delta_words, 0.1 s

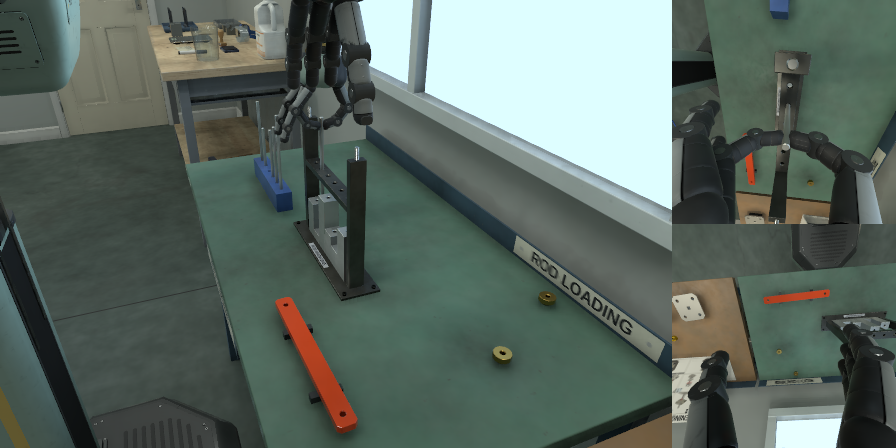R -3 129 515, 0 100 0, -36 0 93, 126, tips 0 -75 145, 23 74 147, 0 74 147, -23 74 147. L -33 310 920, -6 100 -2, 93 6 35, 2, tips 0 13 129, 23 -78 145, 0 -7 130, -23 -78 145. Base. Camera 570, 0 49 87, 100 1 0

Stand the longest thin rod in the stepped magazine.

R right 0 tipaway 0t500500500i500500500m500500500r500500500 L down 3 near 2 tipaway 0 close 2t500484489i500500500m500524480r500500500 B500500500
